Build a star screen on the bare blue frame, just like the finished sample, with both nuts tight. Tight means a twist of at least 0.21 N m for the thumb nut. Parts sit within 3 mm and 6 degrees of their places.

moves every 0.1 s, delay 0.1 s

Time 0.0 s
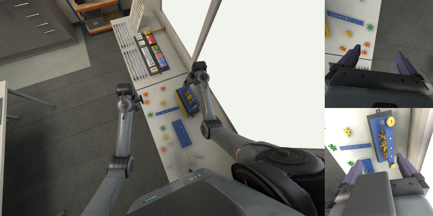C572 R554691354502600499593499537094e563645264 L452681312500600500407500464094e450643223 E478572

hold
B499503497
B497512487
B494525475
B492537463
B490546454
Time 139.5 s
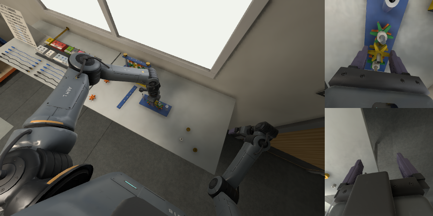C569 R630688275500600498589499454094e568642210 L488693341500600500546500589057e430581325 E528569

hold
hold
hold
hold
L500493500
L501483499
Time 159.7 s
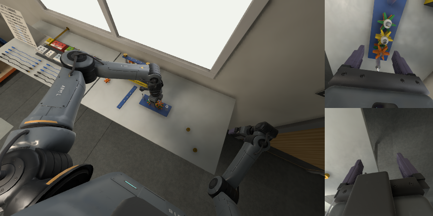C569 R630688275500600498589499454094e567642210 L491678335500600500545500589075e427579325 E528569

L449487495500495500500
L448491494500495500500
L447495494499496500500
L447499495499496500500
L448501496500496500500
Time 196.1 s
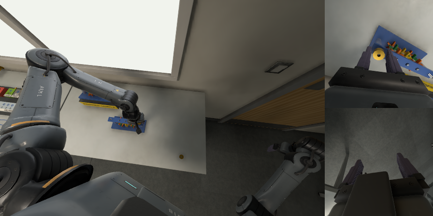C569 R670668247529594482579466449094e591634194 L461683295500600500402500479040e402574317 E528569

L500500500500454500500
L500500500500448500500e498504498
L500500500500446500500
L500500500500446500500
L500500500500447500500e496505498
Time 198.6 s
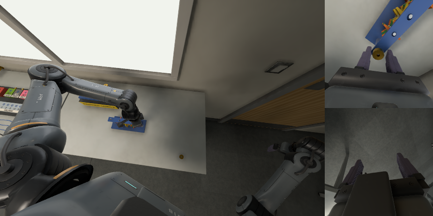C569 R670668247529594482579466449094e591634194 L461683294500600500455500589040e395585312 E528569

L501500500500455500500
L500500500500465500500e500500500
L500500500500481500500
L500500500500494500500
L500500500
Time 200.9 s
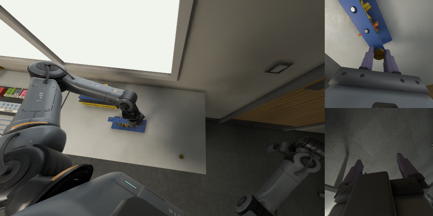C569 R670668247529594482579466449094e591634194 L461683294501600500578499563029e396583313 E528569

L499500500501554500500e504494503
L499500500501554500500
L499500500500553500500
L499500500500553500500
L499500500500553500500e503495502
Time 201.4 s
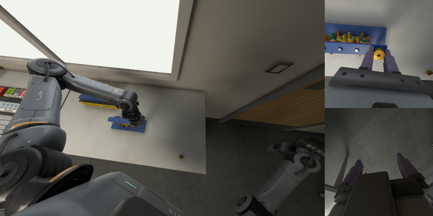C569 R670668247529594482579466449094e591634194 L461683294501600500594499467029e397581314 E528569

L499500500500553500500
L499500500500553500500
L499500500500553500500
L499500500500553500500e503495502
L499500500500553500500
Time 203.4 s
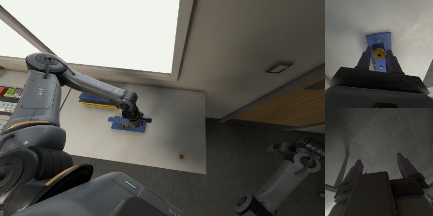C569 R670668247529594482579466449094e591634194 L461683295500600499467500405040e400577315 E528569

L500500500500448500500
L499500500500448500500
L500500500500448500500e499503499
L500500500500448500500
L501500500500448500500
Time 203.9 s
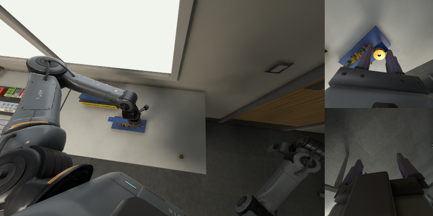C569 R670669247529594482579466449094e591634194 L461683294501600500561499421040e398579315 E528569

L500500499500448500500
L500500500500448500500e499503499
L500500500499448500500
L500500500499448500500
L499500500500447500500
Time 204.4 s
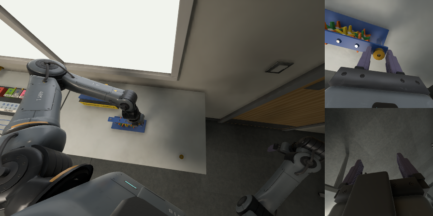C569 R670668247529594482579466449094e591634194 L461683294501600500600499509040e397581313 E528569

L500500500500447500500e500501499
L500500500500448500500
L500500500500448500500
L500500499499448500500
L500500500499448500500
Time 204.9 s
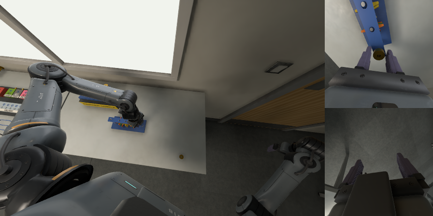C569 R670669247529594482579466449094e591634194 L461683294501600500546499589040e396584312 E528569

L500500501500448500500e500502499
L500500500500448501500
L500500500500448500500
L500500500500447500500
L500500500500449500483e499503499
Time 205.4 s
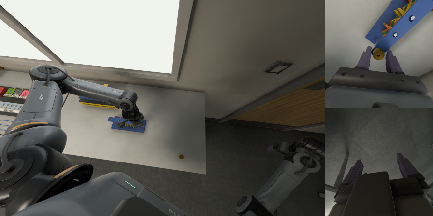C569 R670669247529594482579466449094e591634194 L461683294500600501442500582040e395586311 E528569

L501500500500456500500
L500500500500466500500
L500500500499481500500
L500500500500493500500
hold
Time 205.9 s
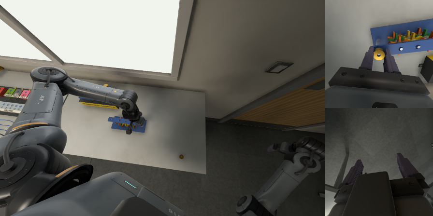C569 R670668247529594482579466449094e591634194 L461683295500600500409500542029e395587311 E528569

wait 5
L500499502
hold
hold
hold
L500499502500514500500
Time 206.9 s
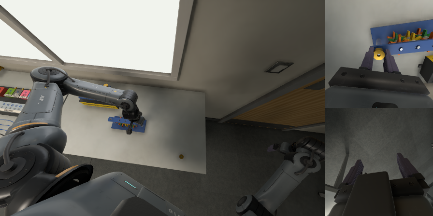C569 R670668247529594482579466449094e591634194 L461683295500600500409500542029e395587311 E528569

L500499502500529500500e501496502
L500500502500541500500
L500500502500549500500
L500500502501552499500e501495501
L500500502501553499500
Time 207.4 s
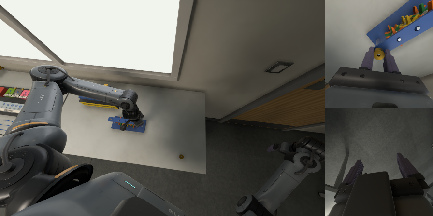C569 R670668247529594482579466449094e591634194 L461683294500600500447500585029e395586311 E528569

L499499502501553500500
L499499502501553500500
L499499502501553500500e503495502
L499500502501553500500
L499500502501553500500
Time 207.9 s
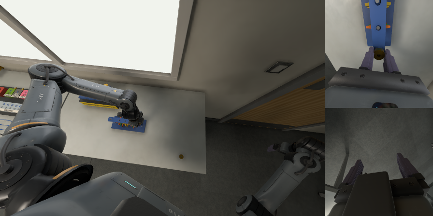C569 R670668247529594482579466449094e591634194 L461683294501600500542500591028e395584312 E528569

L499500502501553500500e504494503
L499500502501554500500
L500499501501554500500
L500500501501553500500
L500500501501553500500
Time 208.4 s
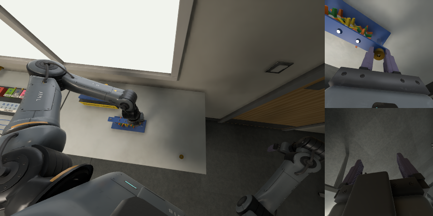C569 R670668247529594482579466449094e591634194 L461683294501600500599499513028e397582313 E528569

L499500500501552500500e504495502
L499500500500552500500
L499500500500552500500
L499500501500552500500
L499500501500553500500e503493503
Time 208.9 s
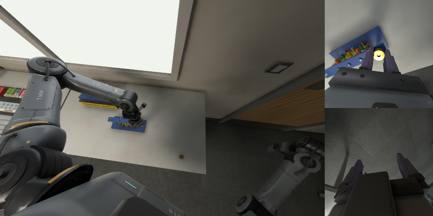C569 R670668247529594482579466449094e591634194 L461683294501600499565499424028e398580314 E528569

L499500501501553500500
L499500501501552500500
L499500501501552500500
L498500502500553500500
L498499502501552500500e504492502
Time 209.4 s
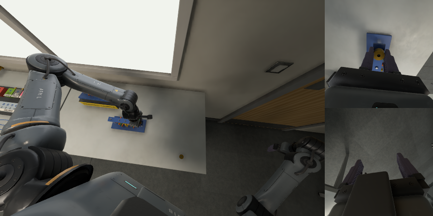C569 R670668247529594482579466449094e591634194 L461683294500600499471500404028e400577316 E528569

L498499502501552500500
L498499502501551501514
L498499502501544501512
L499499502501532500500
L499499502500505500500
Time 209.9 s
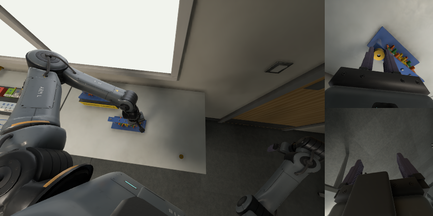C569 R670668247529594482579466449094e591634194 L461684294500600500405500468028e402575317 E528569

L499500501500479500500
L500501499500461500500e499501500
L501501499500451500500
L501500500500448500500
L500500500500448500500
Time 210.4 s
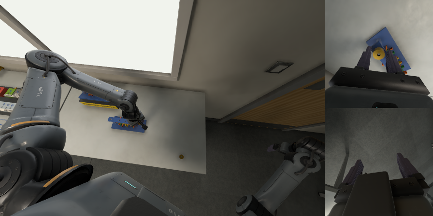C569 R670668247529594482579466449094e591634194 L461684295500600500426500433040e401575316 E528569

L499500500500448500500
L500500500500448500500
L500500500499448500500e498502499
L500500500500447500500
L500499501500448500500
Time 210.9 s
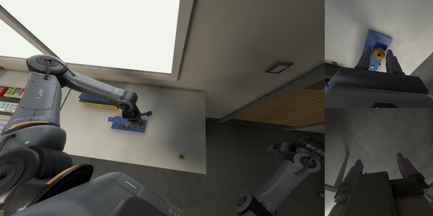C569 R670668247529594482579466449094e591634194 L460684294500600499516499401040e399578315 E528569

L500500500500448500500
L500500500500447500500
L500500500500447500500e499502499
L500500500500448500500
L500500500500448500500
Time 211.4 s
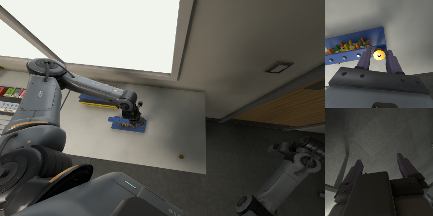C569 R670668247529594482579466449094e591634194 L460683294501600500592499461040e397581314 E528569

L500500499499448500500
L500500500499448500500
L500500500500448500500e500502499
L500500500500448500500
L500500500500448500500
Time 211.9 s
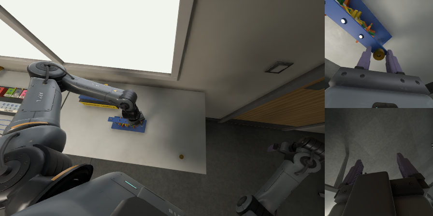C569 R670668247529594482579466449094e591634194 L461683294501600500583499556040e396583313 E528569

L500500500500448501500
L500500500500447500500e500501500
L501500500500447500500
L500500500499448500500
L500500500499448500500
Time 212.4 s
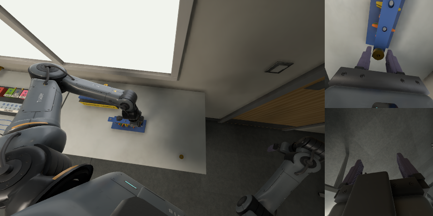C569 R670668247529594482579466449094e591634194 L461683295500600501498499600040e396585312 E528569

L499501500500448500500
L500500500500449500483e498501499
L501500500500456500500
L501500501500466500500
L500500500500480500500
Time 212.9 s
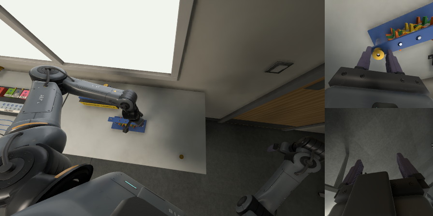C569 R670668247529594482579466449094e591634194 L461684295500600500415500552034e395587311 E528569

hold
hold
L499500500500500500494
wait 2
L499500500500514500500
L499500500500530500500
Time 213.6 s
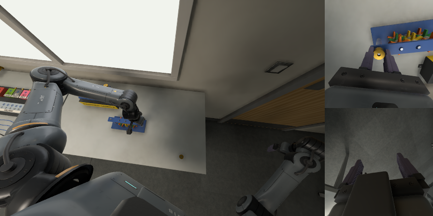C569 R670668247529594482579466449094e591634194 L461684295500600500409500542029e394587311 E528569

L499500500500541500500
L499500500500549500500e502494503
L499500501500553500500
L499500501500553500500
L498500501501553500500
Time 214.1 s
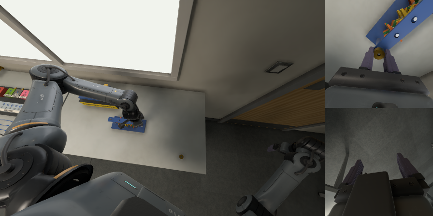C569 R670668247529594482579466449094e591634194 L462684294501600500465500593029e395585312 E528569

L498500502501553500500
L498500502501553500500e503493503
L498500502501552500500
L498500502501552500500
L498500503501553500500
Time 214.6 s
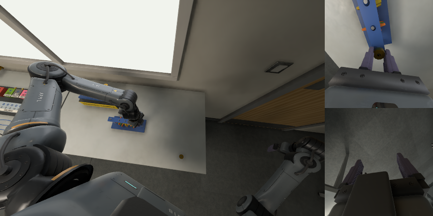C569 R670668247529594482579466449094e591634194 L461683294501600499559500581029e396583313 E528569

L498500503501553500500
L498500503501553500500e503495502
L499500503502553500500
L499500503502553500500
L499500503501553500500
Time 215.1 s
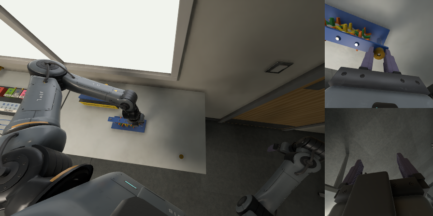C569 R670668247529594482579466449094e591634194 L461684294501600499600499494029e397582314 E528569

L500500503501553500500e503494503
L500500502501553500500
L500500502501553500500
L500500502501553500500
L500500502500553500500e502494503
